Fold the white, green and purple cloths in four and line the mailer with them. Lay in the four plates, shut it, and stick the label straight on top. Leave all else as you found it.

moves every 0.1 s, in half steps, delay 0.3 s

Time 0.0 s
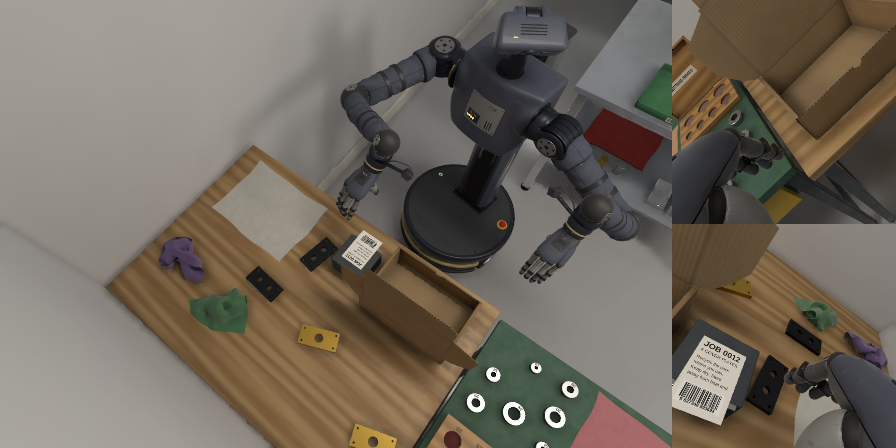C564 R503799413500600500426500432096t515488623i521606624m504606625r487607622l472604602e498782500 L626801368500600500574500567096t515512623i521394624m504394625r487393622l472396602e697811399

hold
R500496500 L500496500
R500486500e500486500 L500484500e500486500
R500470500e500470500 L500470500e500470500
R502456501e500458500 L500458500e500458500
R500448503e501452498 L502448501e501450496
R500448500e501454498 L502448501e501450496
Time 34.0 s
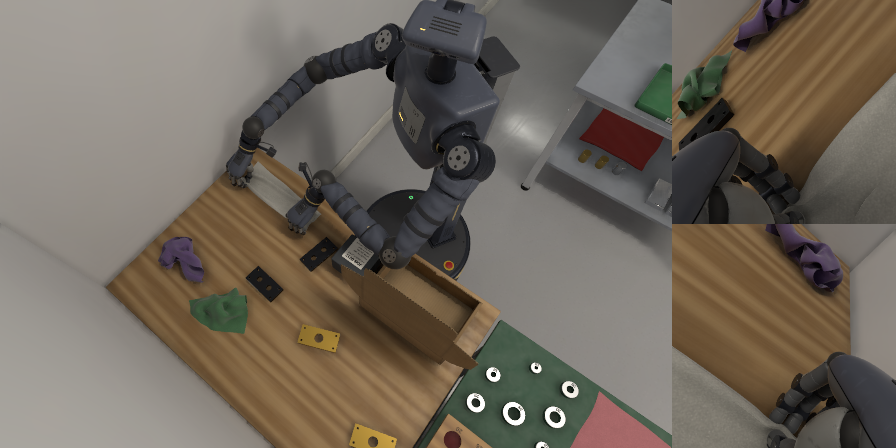C564 R399843461499600499434499425003t516540622i521558624m504559624r487556622l472558609e465791542 L450843418500600500582500557002t516463625i521446626m504446626r487452621l472447609e526801373

Ri500497500l501499500 Lt499491498m500503499
Rm500499500r500499500 Lt500487496i499505498m500505499
Rt500505498i500495499m500498499l500499500 L500506500t500483495i499508497m501506498
R500504503t501514494i500490496m500495498r500499500l500499500 L500502500t502475490i499513494m501508496
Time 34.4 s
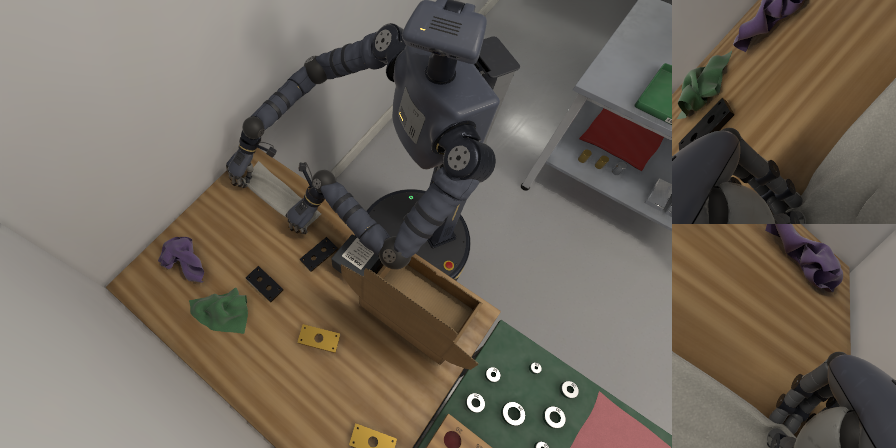C564 R399843461499600499434499425001t516541622i521557625m504558624r487555622l472557609e465791542 L450843418500600500582500557001t516464625i521448626m504447626r487453621l472451609e526801373

R502496501t502519491i500488495m500494498r500499500l500499500 L500496500t503469486i499516493m501510495
R500482500504500498500i499488495 L500486500
R498468499t502518492m501496499r500499500l500499500 L500476500501502498500
R500462500i499487495r500499500l500499500 L500466500i499517492
R500460500r500499500l500499500 L500462500498502499500
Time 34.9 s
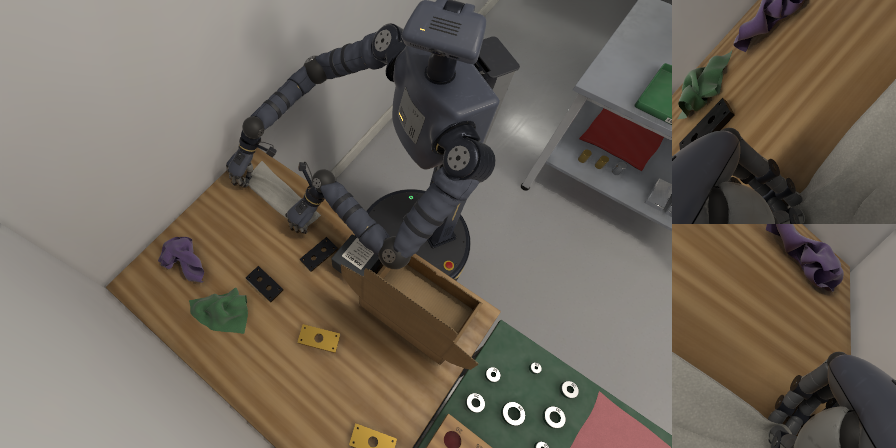C564 R400843461500600500434500425000t516544621i522556624m504554623r487553622l473556609e464790542 L450842418500600500582500557000t516462625i521448626m504449626r487453621l472451609e526801373

R498460499t503518491i499486495m500495498r500498500l500498500 L500462500
R498460496 L500464497499502502500
R498460496499500502500t502519491i498485494 L500462497
R498460496499498502500m500495498 L498460496499502502500
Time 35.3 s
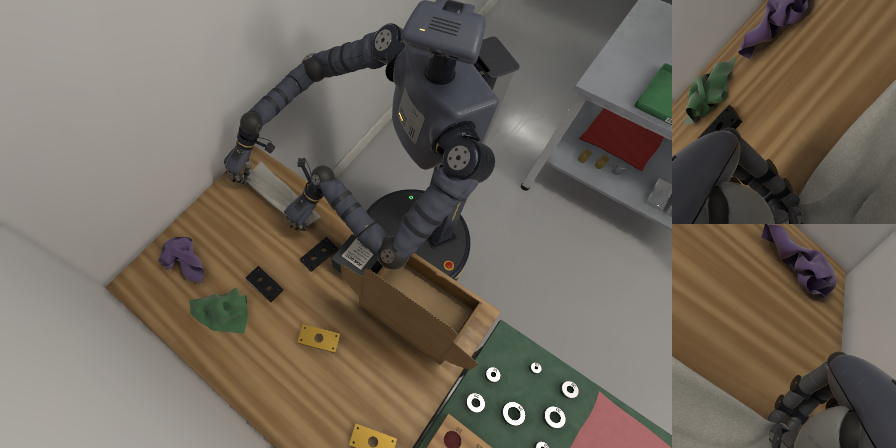C564 R399835461500600501434501425000t516545621i522556625m505554624r487552622l472554609e463788543 L450835418501600500583499556000t515461624i518447626m504449626r487453621l472451609e524799373

R498460496497496500500 L498460499499502502500e485482493
R497460497496498502500 L500462500497502503500
R497460497497498503500m501495498 L499462502497502503500
R497460497497496503500 L497460500497502503500
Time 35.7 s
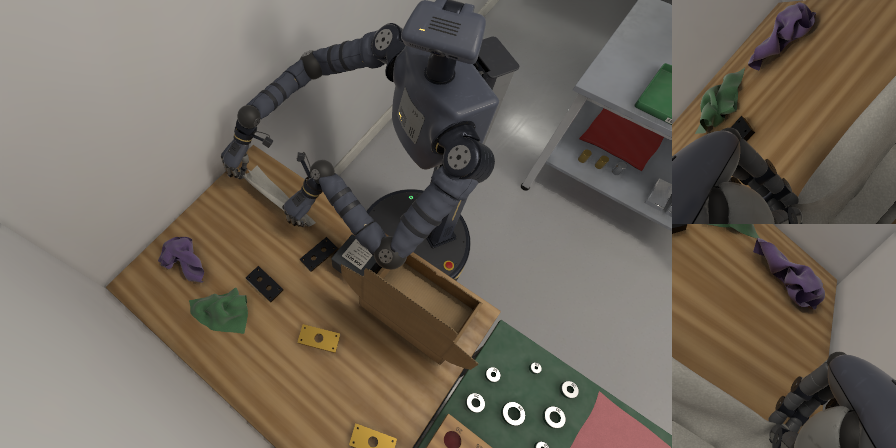C564 R399826460499600500435499424000t515545622i520556625m504554624r487551622l472553609e461785543 L450826418499600499584501555000t515461624i517447626m504449626r487453621l472451609e522796371

R497460495496496502500 L497460500496504505500
R497460495495496503500 L498460499496504505500
R498462496495496503500 L498462499498504506500
R498464496495496503500 L501462498498504506500
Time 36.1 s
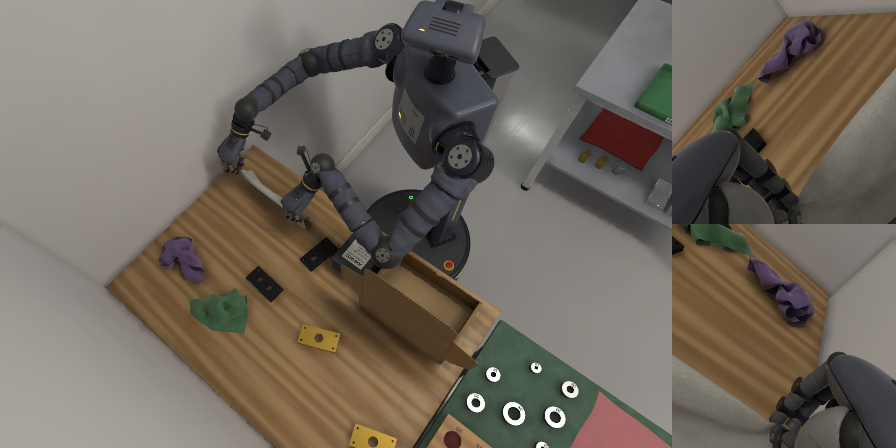C564 R398817459497600497436496423000t515545622i520556625m504554624r487551622l472553609e460783544 L449818418497600497585504553000t515461624i517447626m504449626r487453621l472451609e519793371

R498474496495496503500 L501472498497502503500
R500484497497498503500r500499500l500499500 L500482500497502503500
hold
L500498500
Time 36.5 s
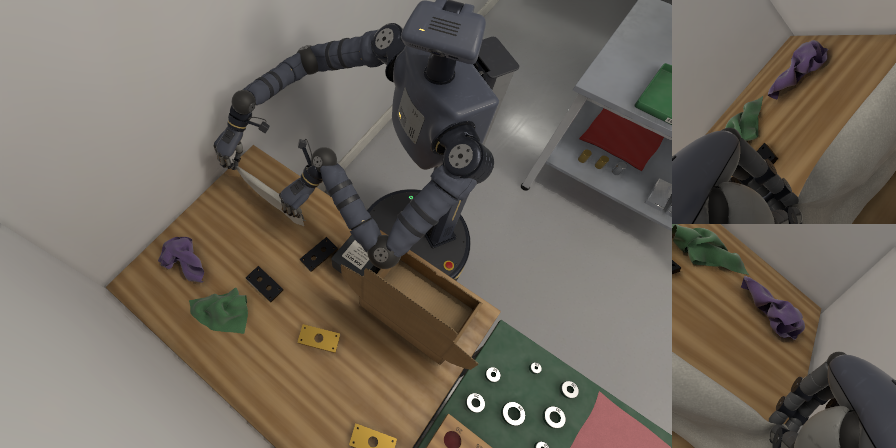C564 R397809458495600493439492421000t515545622i520556625m504553624r487551622l472553609e459781544 L449810417493600495586509551000t515461624i517447626m504449626r487453621l472451609e518790370

R500500500
hold
hold
hold
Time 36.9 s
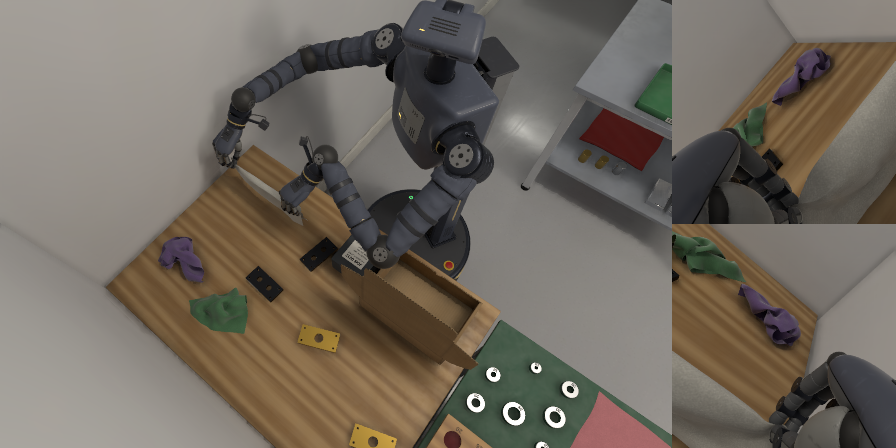C564 R397808458494600493439491421000t515545622i520556625m504553624r487550622l472552609e459781544 L449808417492599494586510550000t515461624i517447626m504449626r487453621l472451609e518790370

hold
hold
hold
hold
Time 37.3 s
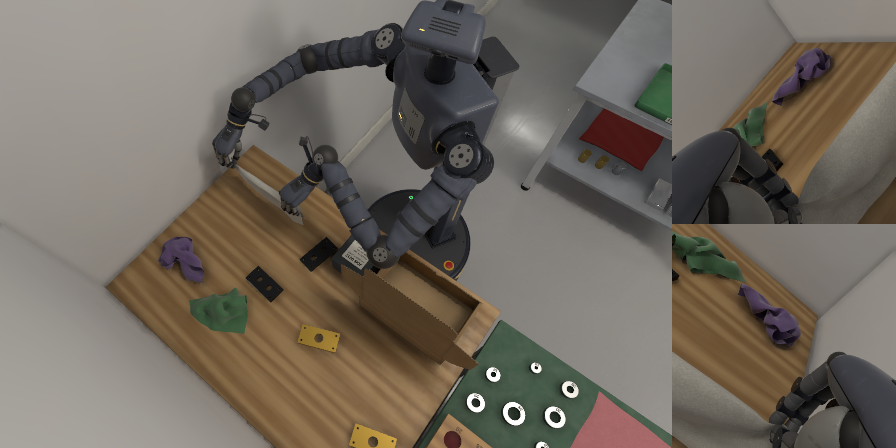C564 R397808458494600493439491421000t515545622i520556625m504553624r487550622l472552609e459781544 L449808417492600494586510550000t515461624i517447626m504449626r487453621l472451609e518790370

hold
hold
hold
hold
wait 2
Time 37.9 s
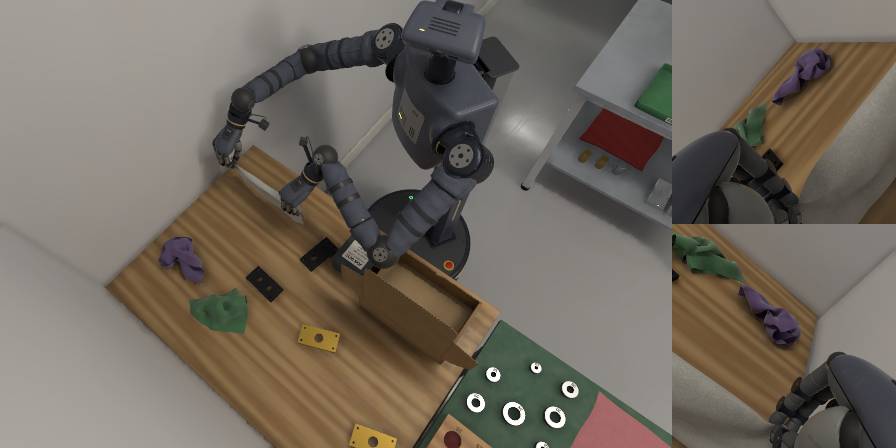C564 R397808458494600493439491421000t515545622i520556625m504553624r487550622l472552609e459781544 L449808417492600494586510550000t515461624i517447626m504449626r487453621l472451609e518790370

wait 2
R500506500 L500504500
R501512498 L501512498501498498500
R500522497501502498500 L501522498503496497500e506504500
R498528496501504498500 L498530496503494497500e507506498
R495532493501504498500 L497534495
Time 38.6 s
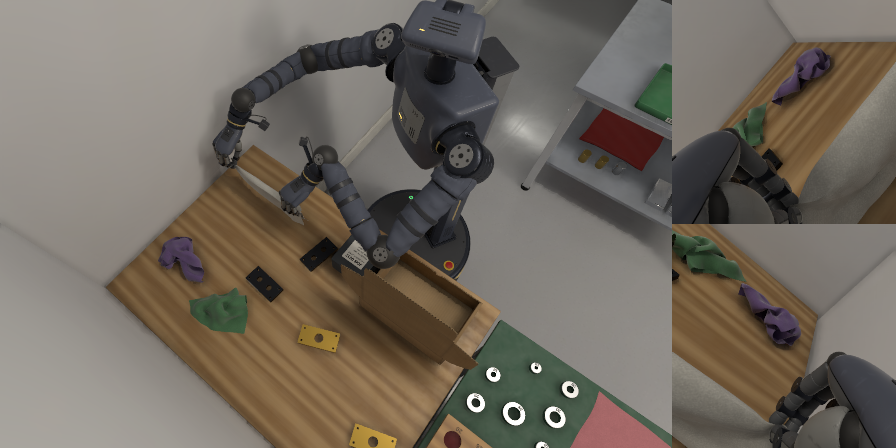C564 R397810458494600493439491421000t515545622i520556625m504553624r487550622l472552609e459781544 L449810417492600495586509550000t515461624i517447626m504449626r487453621l472451609e518791370

R494532492501504498500 L498532493503496497500
R491528489504504498500 L495528490503496497500
R490526487i500485494 L492526485503496497500
R486524483504502498500 L489526483503498497500
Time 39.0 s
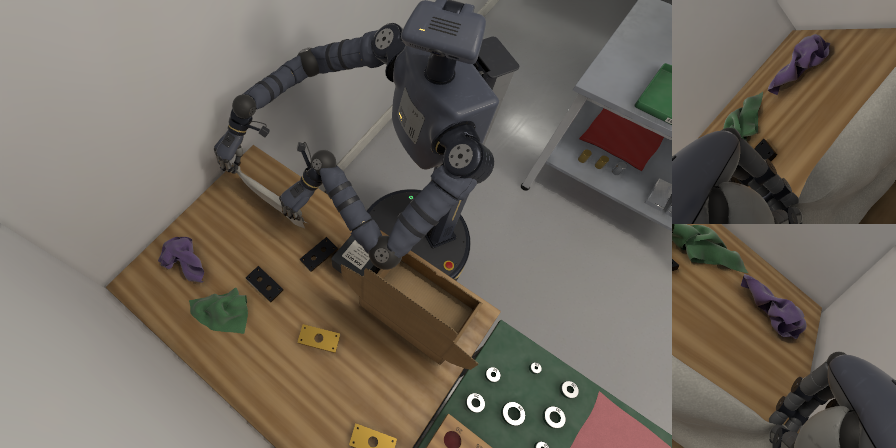C564 R396816457495600494437492423000t515545622i520556625m504554624r487550622l472552609e459783542 L449816416495600496584507554000t515461624i517447626m504449626r487453621l472451609e520792370

R484524479503502497500 L486526480503498497500
R482522477503502497500t503520490m500494497 L482524477503498497500
R481524476504502498500 L482522475503498497500
R479522475504502498500 L481522473503498497500
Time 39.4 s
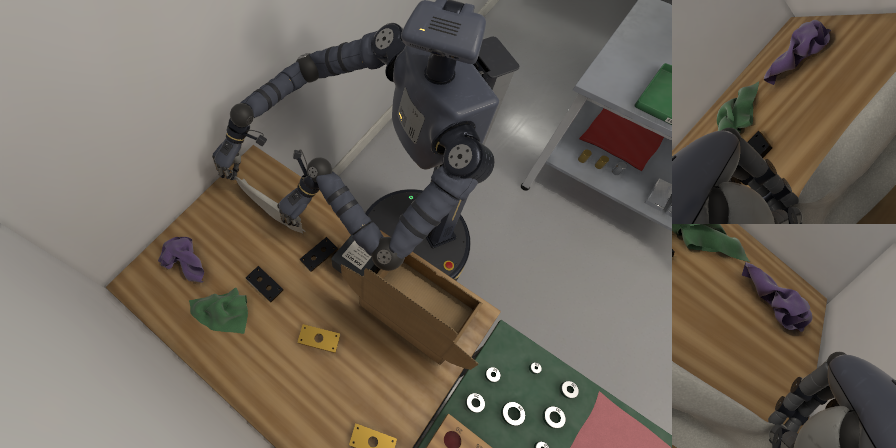C564 R394822453498600497435496424000t515545622i520556625m504554624r487550622l472552609e458785536 L446822413497600498583503555000t515461624i517447626m504449626r487453621l472451609e521794369

R481522476 L480524470
R480520478501502498500 L482524472501500498500
R480522478 L484522476
R482524477 L485522477
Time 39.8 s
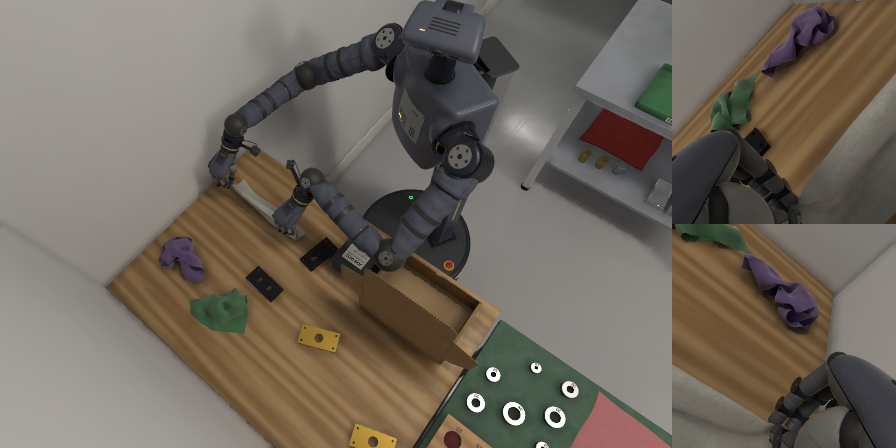C564 R389827448499600499435499424000t515545622i520556625m504554624r487550622l472552609e456785528 L442827407500600500583501556000t515461624i517447626m504449626r487453621l472451609e522794368

R486524480 L487524478
R486524480 L487524478
R486524480 L486524480e500496497
R486526480 L484526481
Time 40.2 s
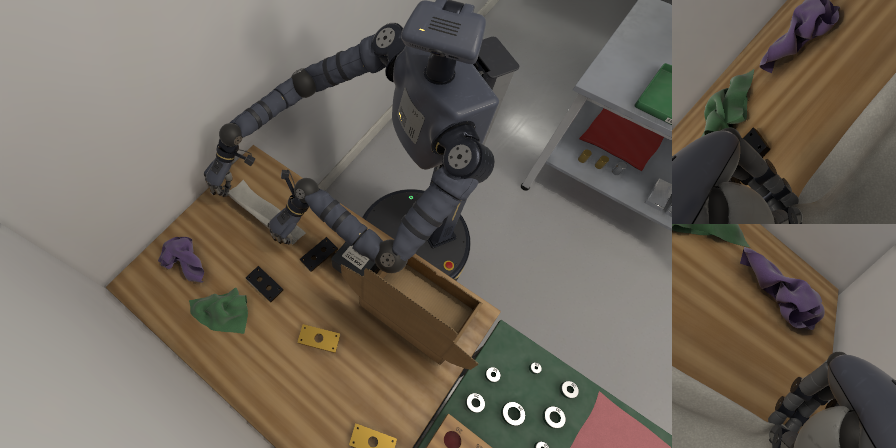C564 R386832443500600499434500425000t515545622i520556625m504554624r487550622l472552609e456785520 L438832402500600500583500556000t515460624i517447626m504449626r487453621l472451609e523794368

R486524480 L484526481
R486524480 L486526483
R487522481 L489524483
R490516487 L490518487
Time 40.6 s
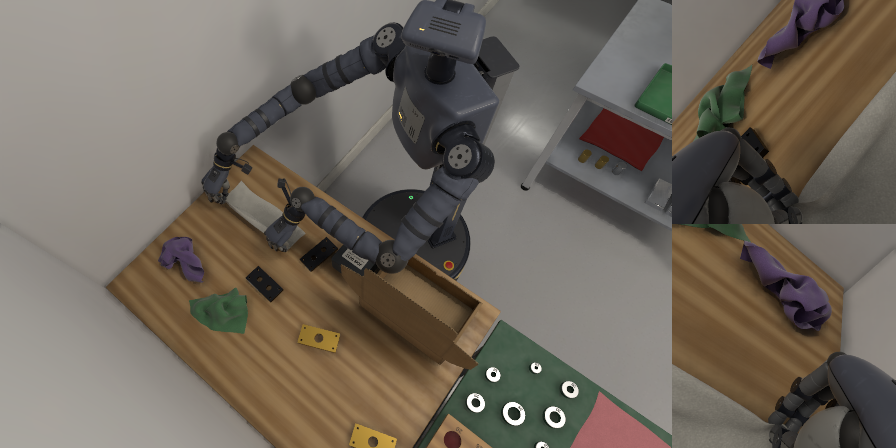C564 R382838439500600500434500425000t515545622i520556625m504554624r487550622l472552609e456784512 L435838398500600500583500556000t515461624i517447626m504449626r487453621l472451609e523794368

R494508492 L495510490
R495504496 L498504496
R498502499
hold
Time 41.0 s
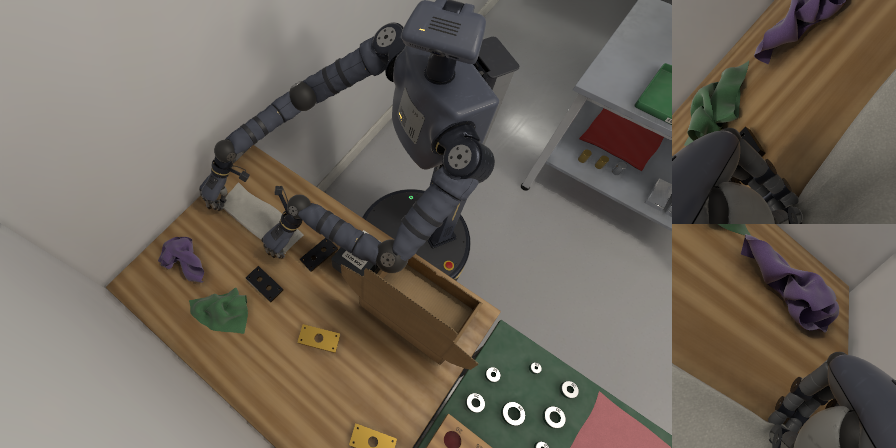C564 R380841436500600500434500425000t515545622i520556625m504554624r487550622l472552609e456783505 L432841395500600500583500556000t515460624i517447626m504449626r487453621l472451609e523794368

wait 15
Rt502514494i500489496m500498499r500503500l500503500 L502502501t503478490i502514494m501504497r500497501l499496500
R500500500502500501500t501497499i500502499m500507500r499512501l499509501 Lt501496497i503500499m500493499r500491501l498490501
Rt500481502i500513500m500514501r500516500l499516500 L502500501t500513500i503486500m500486500r500480502l499479501
Rt500477503i500516500m500515501r500518500l500518500 Lt499518501i502483501m500482500r500479500l501479500
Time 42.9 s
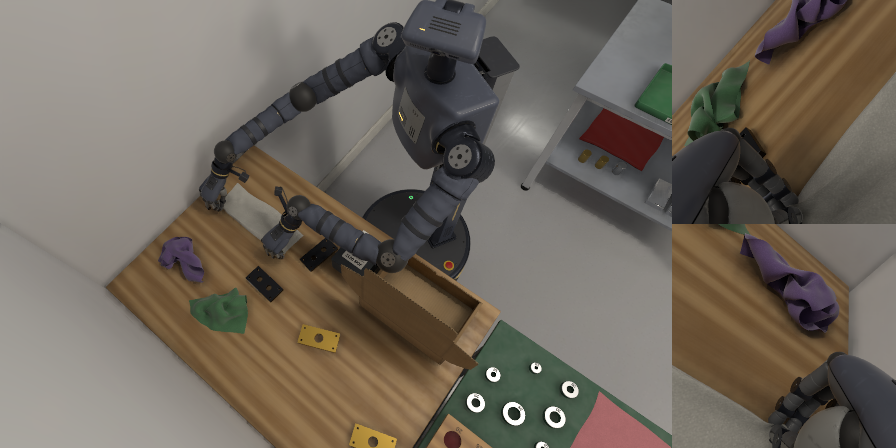C564 R380841436500600499434500425000t515545622i520556625m504554624r487550622l472552609e456783504 L432841395500600500583500556000t515460624i517447626m504449626r487453621l472451609e523795368

Rm500511501 Lt499518501i501483500m500486500r500486499l502486499
R500498500i500505500m500506500l501507499 L500498500t500509500i500492499r500493499l502494499
Rt500498500 Lt500503500i500498499
hold
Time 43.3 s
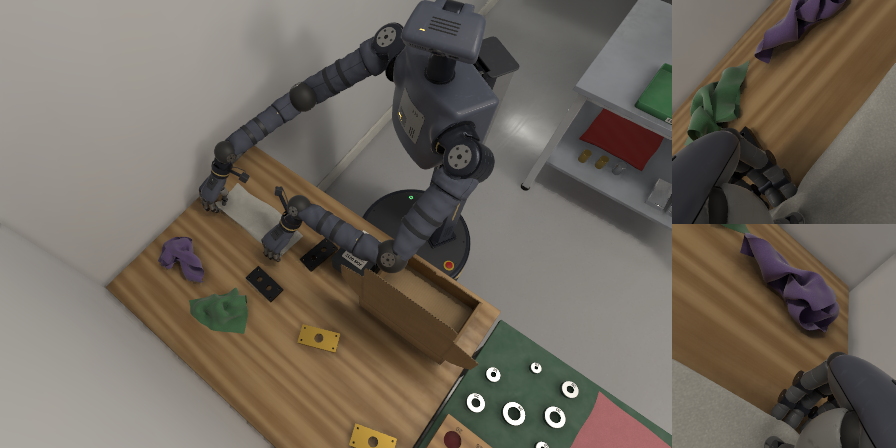C564 R380841436499600500434500425028t515526624i521569625m504568625r487569622l472570610e456783505 L433842395500600500583500556026t515473624i521432626m504432625r487432622l471429610e524795368

R500500500
hold
hold
R502492501 L500490500
R503482500 L502480501500502500500
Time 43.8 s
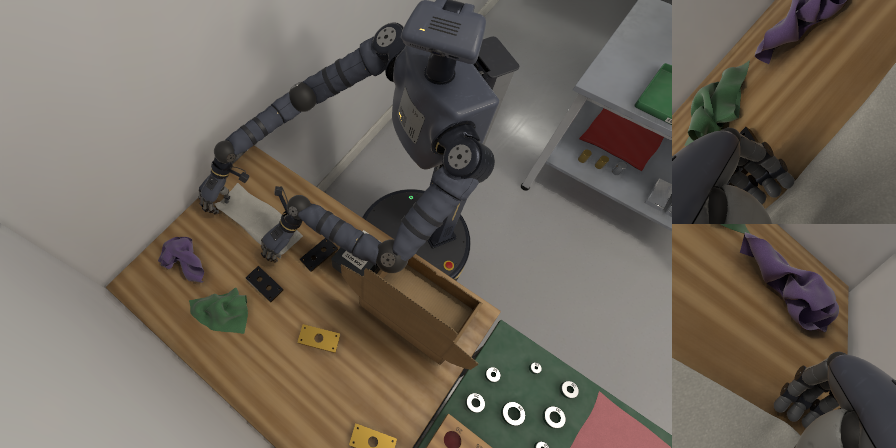C564 R380841436499600500434500425035t515522624i521572625m504572625r487572622l472574609e456783505 L433841395500600500583500556036t515479624i521428625m504428625r487428622l473426609e524795368

R505464504 L503464503500506500500
R506450508 L503452503500510500500
R507448511 L502448504500512500500
R509454511e488486529 L503454505500512500500
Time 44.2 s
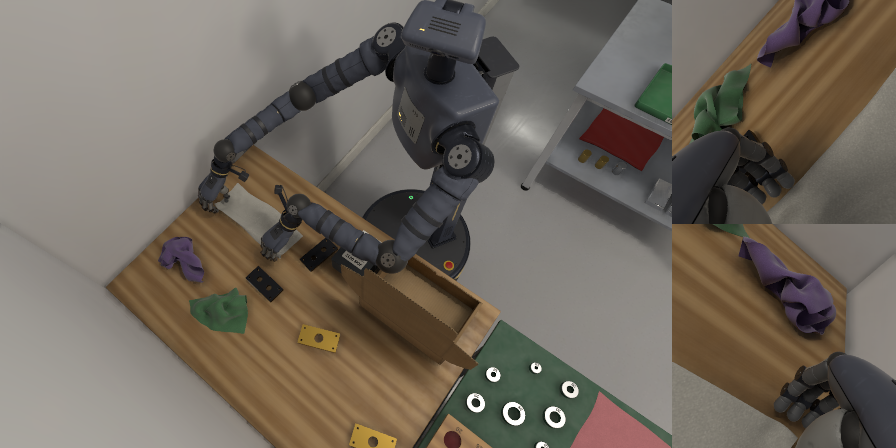C564 R380837436499600500434500425035t515522624i521572625m504572625r487572622l472574609e455782507 L433837395500600500584500555036t515479624i521428625m504428625r487428622l473426609e523793367

R511458512 L505460504501512498500e497478482
R514460514 L506462505501512498500
R519458518497500500500 L509462508500512500500
R522460521 L510462506500514500500
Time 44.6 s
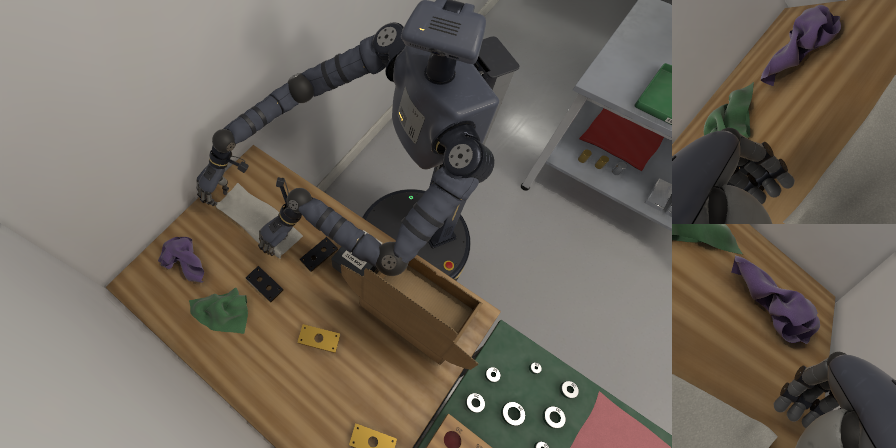C564 R382827438499600500434500425035t515522624i521572625m504572625r487572622l472574609e453780514 L434827396500600500588500547036t515479624i521428625m504428625r487428622l473426609e523789363

R528462526497498500500 L512462508500514500500
R532464527496498502500 L511464512500514500500
R534466531497498503500 L511466512500514500500
R535466532497498503500 L512468513500514500500
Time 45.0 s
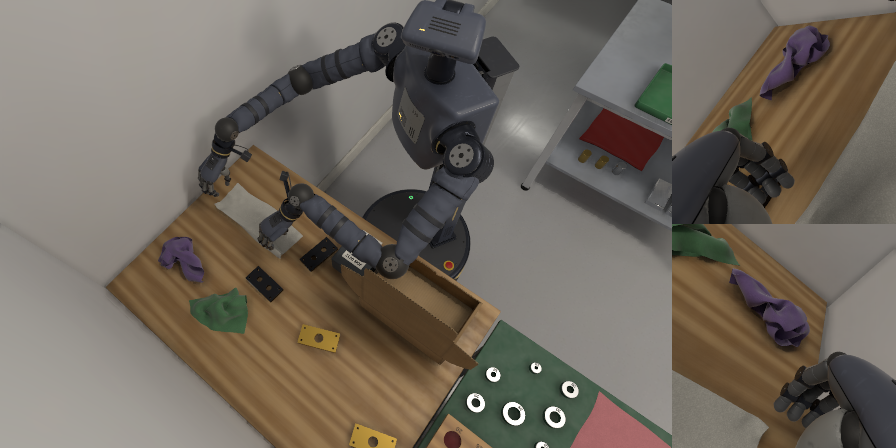C564 R387818443498600498434498425035t515522624i521572625m504572625r487572622l472575609e453780523 L436819398500600500592500538036t515479624i521428625m504428625r487428622l473426609e523786360

R537470537496498502500 L516472516500514500500
R542472540496496502500 L518474515500514500500
R545476546496496502500 L520476517498516499500
R547476547495498503500 L520478517501516498500
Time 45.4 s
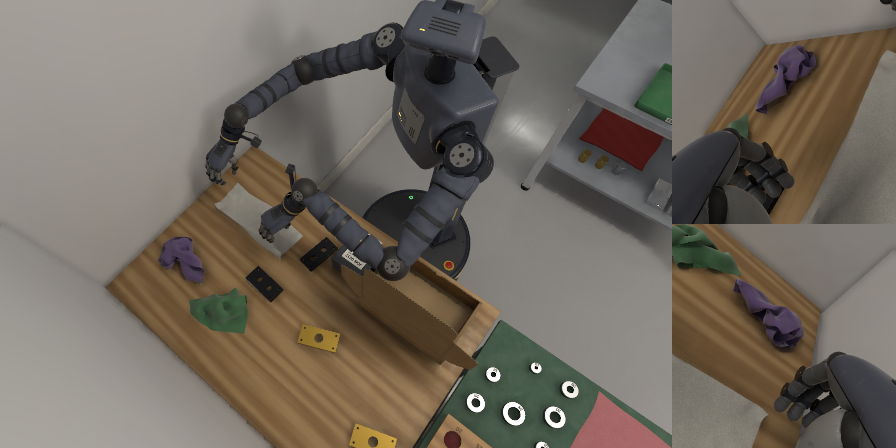C564 R394811450495600496435494424035t515522624i521572625m504572625r487572622l472574609e456781535 L438812401500600500596500528036t515479624i521428625m504428625r487428622l473426609e524784358

R551478548495496503500 L521482518501516498500
R555480549493496505500 L523486519500516500500
R557486551493496505500 L523490519500516500500
R554490551495496503500 L523494519500514500500
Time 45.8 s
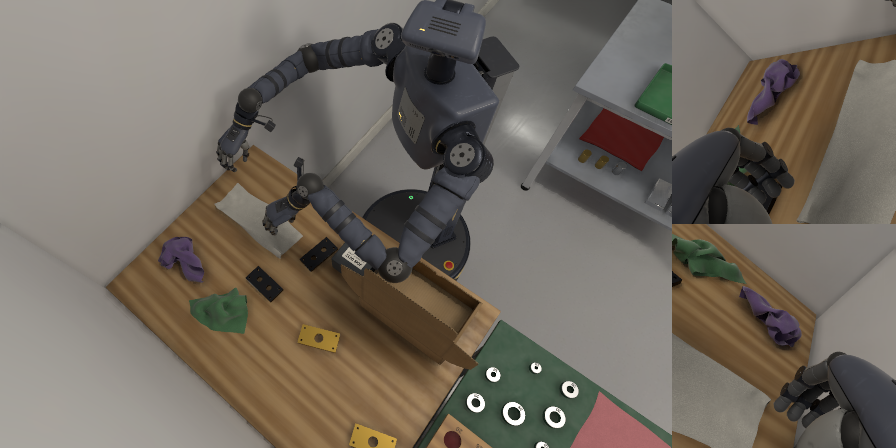C564 R405806459492599492437489423035t515522624i521572625m504572625r487572622l472574609e461781550 L443808404501600500599499517036t515479624i521428625m504428625r487428622l473426609e525783356

R540494539496498502500 L520496514500510500500
R525500523497498500500 L514500509500508500500
R511502509
hold
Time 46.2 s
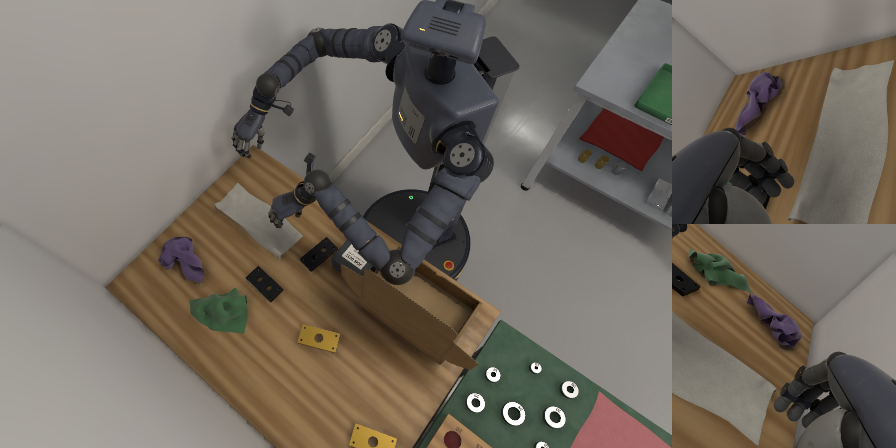C564 R416803469489599487440483422035t515522624i521572625m504572625r487572622l472574609e469778564 L448806408500600500600500507036t515479624i521428625m504428625r487428622l473426609e526783355

R500500500500500500500
hold
Lt500504500i500496500m500496500r500496500l500496500
L493500505500504500500t500507500i500492500m500493500r500492500l500492500
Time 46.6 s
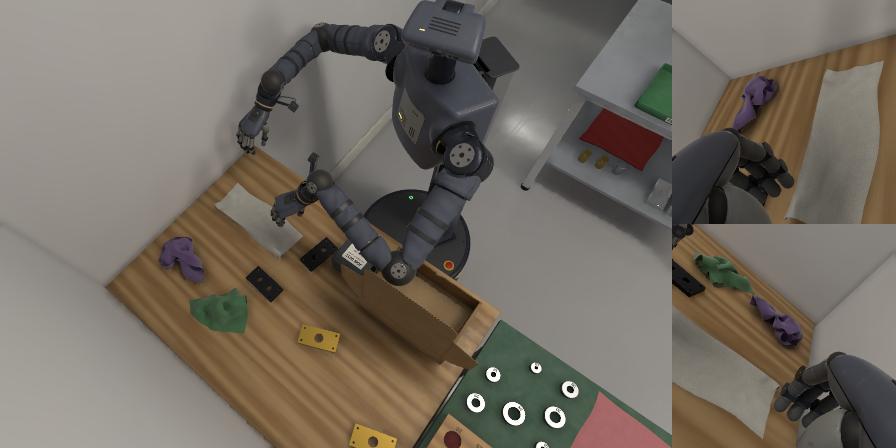C564 R417804470489599487440483422035t515522624i521572625m504572625r487572622l472574609e471777566 L448806408500600500600500505036t515479624i521428625m504428625r487428622l473426609e527783355

L482502509500510500500
L465508517500520500500m500496500e479490509
L451514524500528500500i500499500
L447520526500530500500
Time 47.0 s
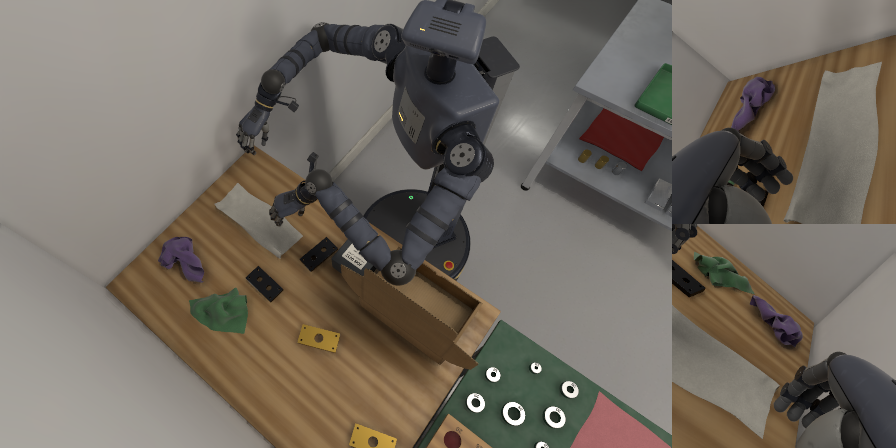C564 R417804471489598487440483422035t515522624i521572625m504572625r487572622l472574609e471777567 L447807410500600500600500501048t515484625i521422625m504422625r487421622l473419610e526783355

L447524526502530501500
L450530526502530501500
L452534522500528500500
L455534522500526500500
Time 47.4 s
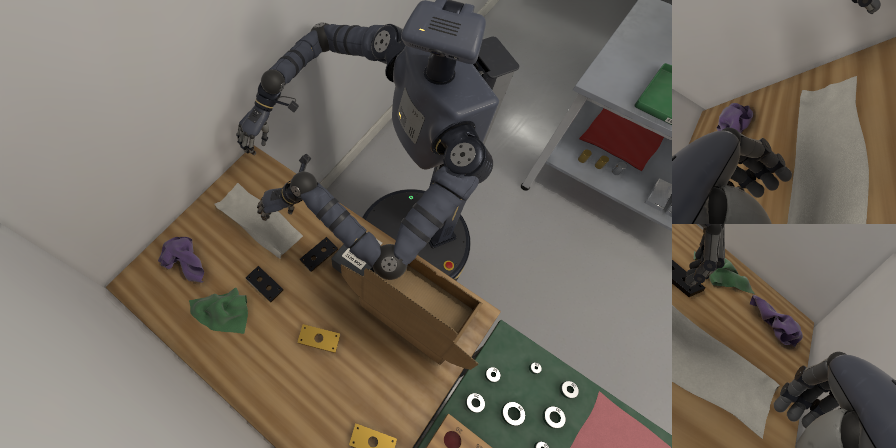C564 R417804471489599487440483422035t515522624i521572625m504572625r487572622l472574609e471777566 L436811415501600500598499480050t515486624i521421625m504420625r487420622l473418609e519781360

L458534522502524501500
L462534520500522503500
L466534516500520503500
L470536514500518500500
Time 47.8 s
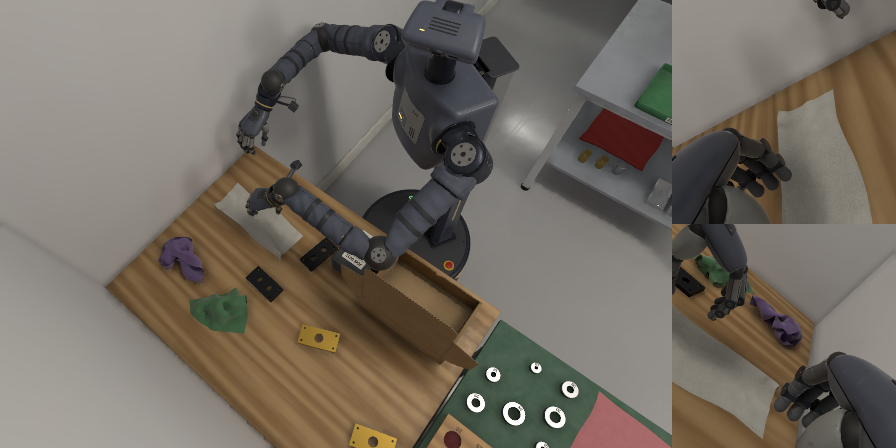C564 R417804471489599487440483422035t515522624i521572625m504572625r487572622l472574609e471777566 L426818420501600500592499461050t515486624i521421625m504420625r487420622l473418609e513781367

L473540514500516500500
L474544512500514500500
L477550509500514500500
L482552509500512503500
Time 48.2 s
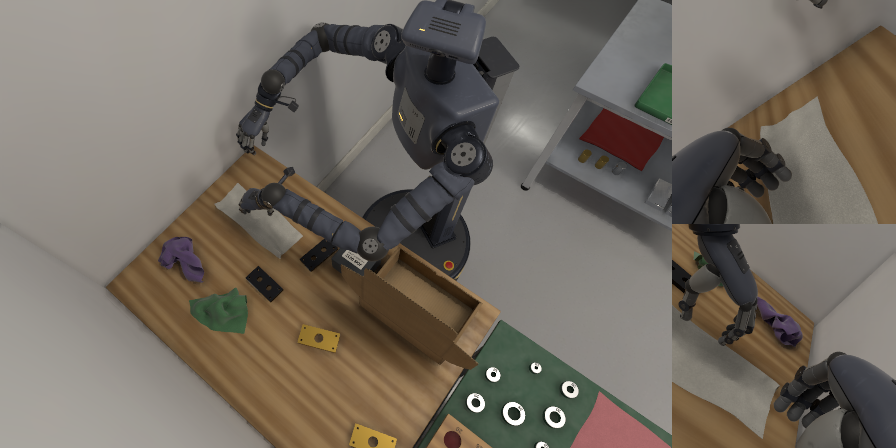C564 R417804471489599487440483422035t515522624i521572625m504572625r487572622l472574609e471777566 L419826424501600500585499448050t515486624i521421625m504420625r487420622l473418609e509782374

L486552507500510503500
L490540505
L495524503500502500500
hold
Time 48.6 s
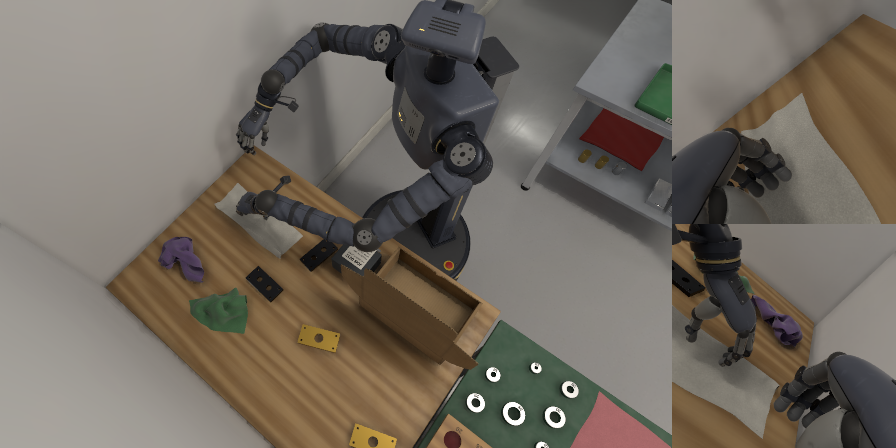C564 R417804471489599487440483422035t515522624i521572625m504572625r487572622l472574609e471777566 L415837426500600500580499440050t515486624i521421625m504420625r487420622l473418609e506785381

hold
hold
L501500498
hold
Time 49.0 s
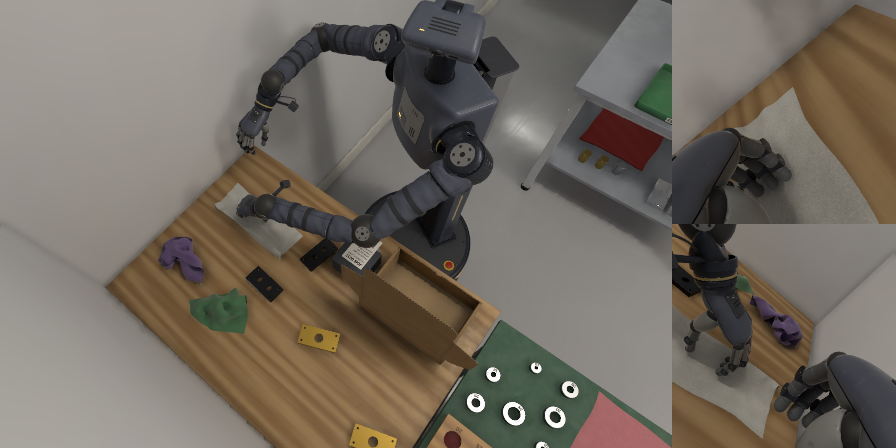C564 R417804471489599487440483422035t515522624i521572625m504572625r487572622l472574609e471777566 L414840426501600500580499439050t515486624i521421625m504420625r487420622l473418609e506785383

L500500497
hold
hold
hold
L500502500
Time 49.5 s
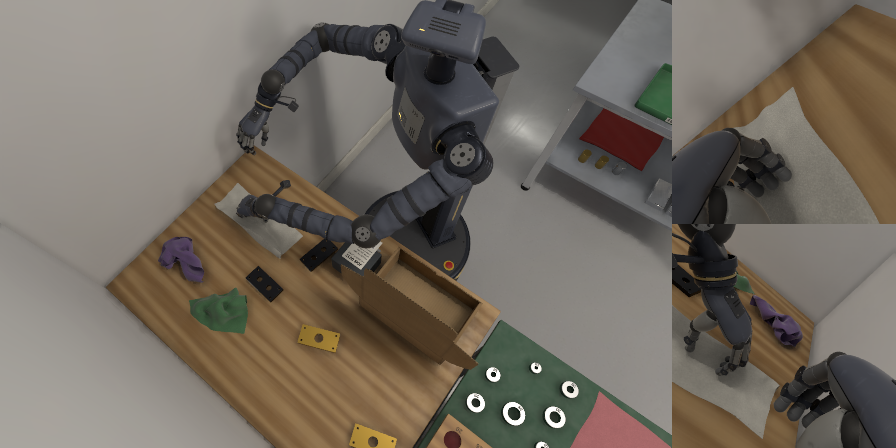C564 R417804471489599487440483422035t515522624i521572625m504572625r487572622l472574609e471777566 L414840426500600500580499440050t515486624i521421625m504420625r487420622l473418609e506785383

L500504500
L502506501
L502506501
L500506500
L500506500
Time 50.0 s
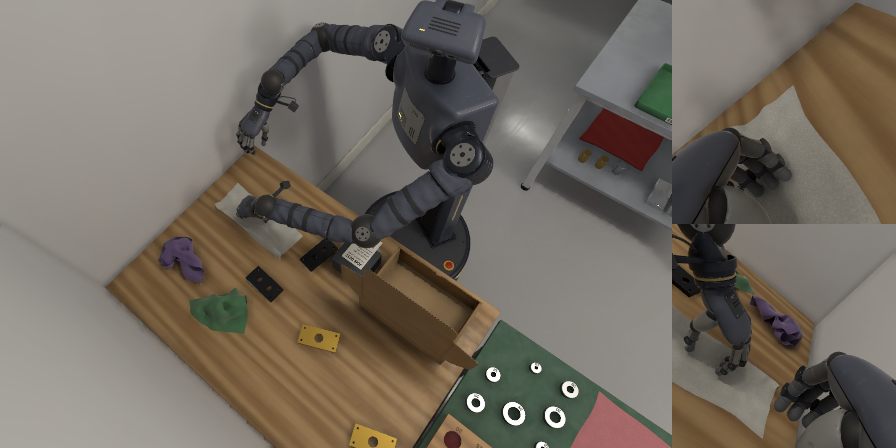C564 R417804471489599487440483422035t515522624i521572625m504572625r487572622l472574609e471777566 L414841426501600500580499440050t515486624i521421625m504420625r487420622l473418609e506786383

L500508500
L500508500
L500506500
L502506501
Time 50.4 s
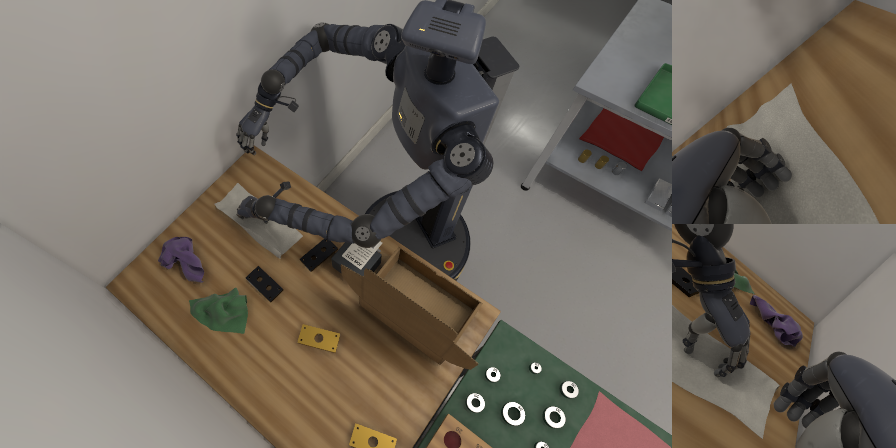C564 R417804471489599487440483422035t515522624i521572625m504572625r487572622l472574609e471777566 L414842426500600500580499440050t515486624i521421625m504420625r487420622l473418609e506786384

L503508500
hold
hold
L500510500m500500501
hold
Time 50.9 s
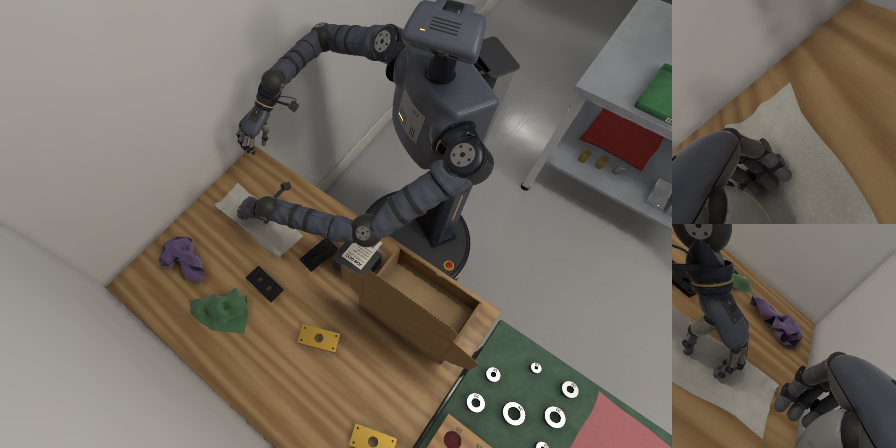C564 R417803471489598487440483422035t515522624i521572625m504572625r487572622l472574609e471777566 L414843426500600500580500440050t515486624i521421625m504421625r487420622l473418609e506786384

hold
Lt501499500
Li500499501
hold
Lt500495500i500505500m500505500r500505500l500504500
Lt500495500i500506500
L503508500t500495500m500505500r500505500l500504500
Lt500495500i500506500m500505500r500505500l500504500
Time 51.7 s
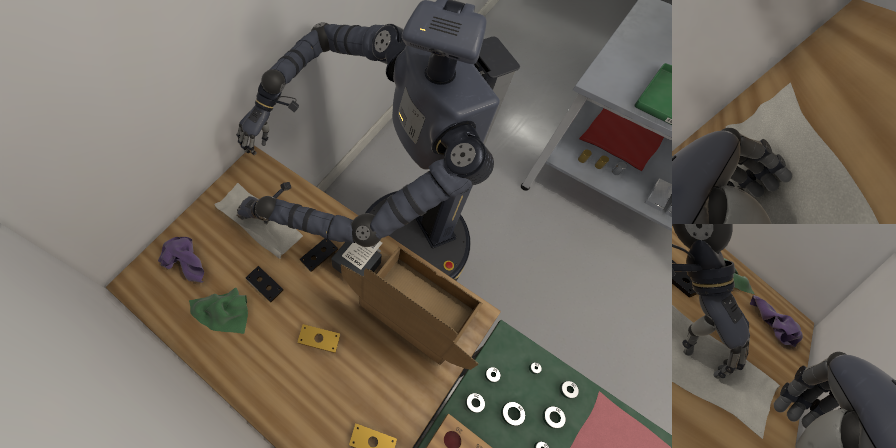C564 R417803471489598487440483422035t515522624i521572625m504572625r487572622l472574609e471778566 L414843426500600500580500440050t515486624i521421626m504422625r487420622l473418609e506786384

L503510497t500495500i500506500m500505500r500505500l500504500
Lt500495500i500506500m500505500r500505500l500504500
Lt500495500i500506500m500505500r500505500l500504500
Lt500495500i500507500m500505500r500505500l500504500
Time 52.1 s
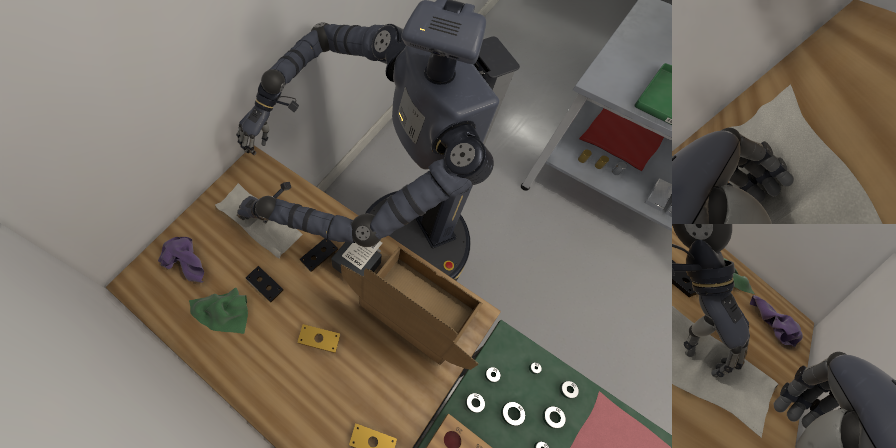C564 R417804471489598487440483422035t515522624i521572625m504572625r487572622l472574609e471778567 L414843426500600500580500440039t515482625i521427626m504428625r487427622l473424609e506786384

L501508498t500494500i500507500m500505500r500505500l500504500
Lt500494500i500507500m500505500r500505500l500505500
Lt500494500i500507500m500505500r500505500l500505500
L504510498t500494500i500508500m500505500r500506500l500506500
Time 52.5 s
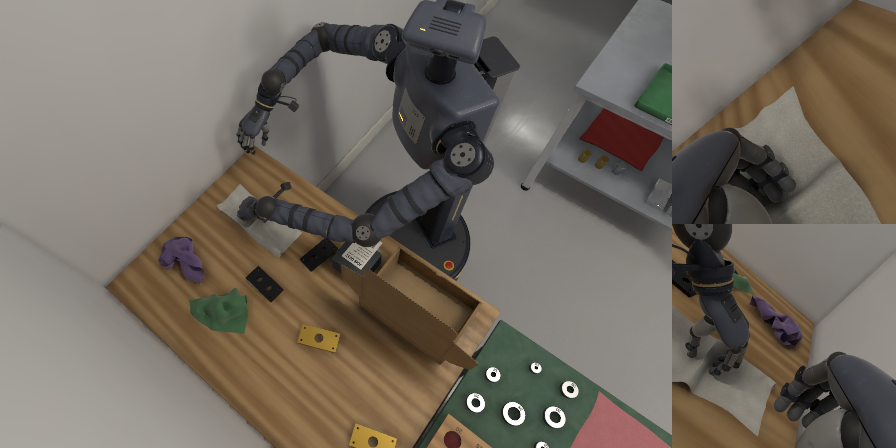C564 R417803471489598487440483422035t515522624i521572625m504572625r487572622l472574609e471777567 L414843426500600500580500440028t515478625i521434626m504435625r487434622l472429609e506786384

Lt500494500i500508499m500505500r500506500l500506500
L503510497t500493500i500509499m500505500r500506500l500506500
Lt500493500i500508499m500506500r500506500l500506500
Lt500492500i500508499m500506500r500506500l500506500
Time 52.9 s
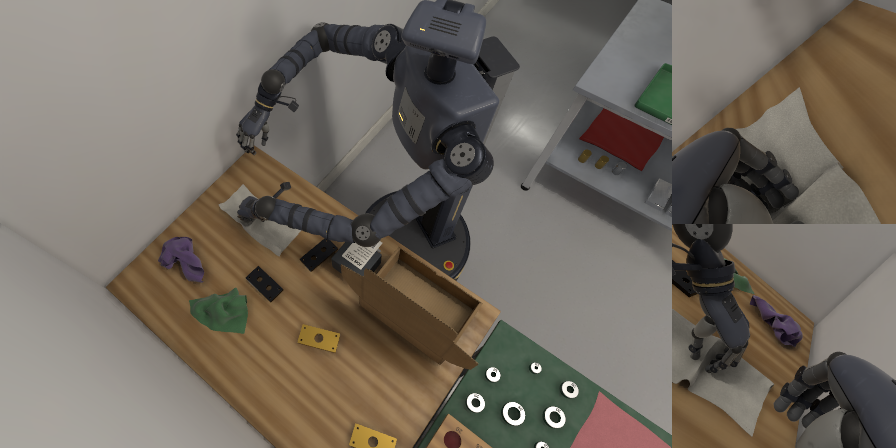C564 R417803471489598487440483422035t515522624i521572625m504572625r487572622l472574609e471777566 L414843426500600500580500440015t515471625i521442626m504441626r487441622l472436609e506786384

Lt500492499i500506498m500506500r500506500l500506500
Lt500497499m500506500r500506500l501506500
Lt501492498m500501499l501506500
Lt501487496i499505498m500501498
